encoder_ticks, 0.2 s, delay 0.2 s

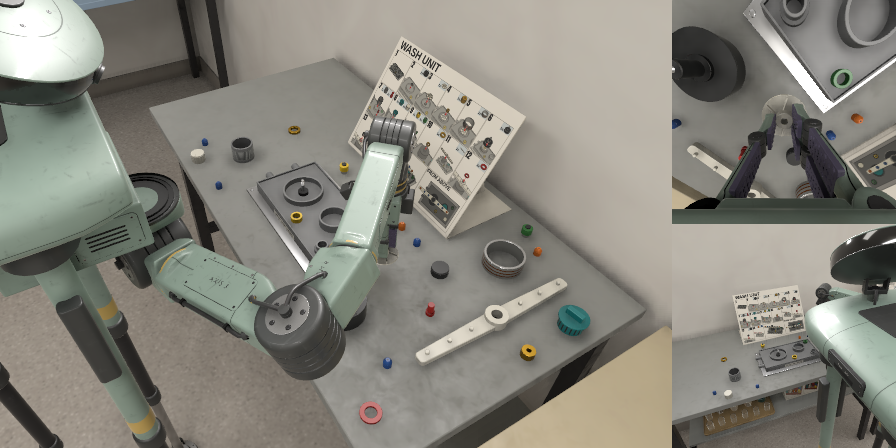R joints 76 102 -74 116 -73 98 -96, 624 -116 85, 0 0 -100, 66 75 0, 20. Torso joints 616. Base. Camera 189 -690 824, 36 63 -69, 87 -50 0
2917,3205,1204,3373,1222,3169,961,20,616,0,0,2048

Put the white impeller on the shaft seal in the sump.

2804,3244,1236,3418,1281,3157,1062,12,616,0,0,2048
